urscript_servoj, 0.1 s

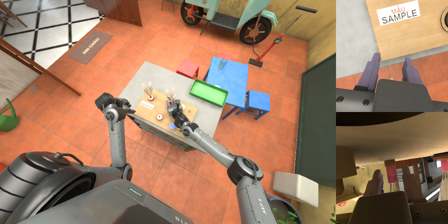R joints 47 9 -95 73 10 -25 -120, 545 171 40, 63 63 -45, -71 71 0, 36. L joints -6 -12 28 127 31 -106 -83, 357 368 92, 31 -14 -94, -40 -91 0, 42. Torso joints 402. Camera 210 25 769, 32 16 -93, 45 -90 0
servoj([0.8270, 0.1599, -1.6618, 1.2772, 0.1811, -0.4353, -2.0888]) # right
rq_move(157) # right
servoj([-0.1061, -0.2138, 0.4817, 2.2199, 0.5392, -1.8553, -1.4433]) # left
rq_move(141) # left
set_torso([0.402])

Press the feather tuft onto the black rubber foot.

servoj([0.8311, 0.1631, -1.6558, 1.2829, 0.1646, -0.4408, -2.0815]) # right
rq_move(184) # right
